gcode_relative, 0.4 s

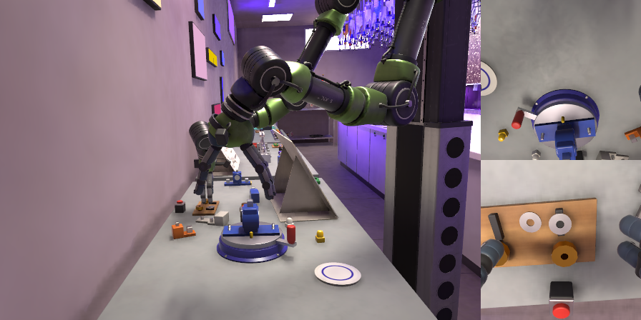R 571 -248 65, 0 0 -100, 28 96 0, 94, tips 0 -57 145, 12 54 146, -12 55 146. L 600 320 232, 0 0 -100, 86 -50 0, 126, tips 0 75 145, 12 -74 147, -12 -74 147. Base. Camera 743 989 415, -23 -96 -18, -97 24 -4

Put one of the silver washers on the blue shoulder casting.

T1 G91 G1 X-0.6 Y-2.3 Z-11.6 A0.0 B0.0 C0.0 S57.4
T1 M100 (thumb) 0.0 14.8 -10.4
T1 M100 (index) 0.0 -16.1 -13.9
T1 M100 (middle) 0.0 -16.1 -12.7
